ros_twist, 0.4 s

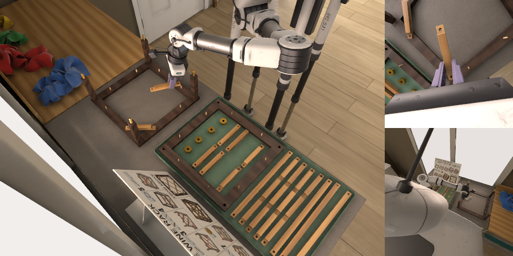R 592 -84 118, 22 -13 -97, -51 -86 0, 15. Base. Camera 1024 527 934, -35 -41 -84, -72 70 -4

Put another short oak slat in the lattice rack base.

twist: {linear: {x: -0.054, y: -0.231, z: -0.039}, angular: {x: 0.00, y: 0.00, z: -0.35}}
gripper: {position: 0.000}
cmd_vel: {linear: {x: 0.000, y: 0.000}, angular: {z: 0.000}}
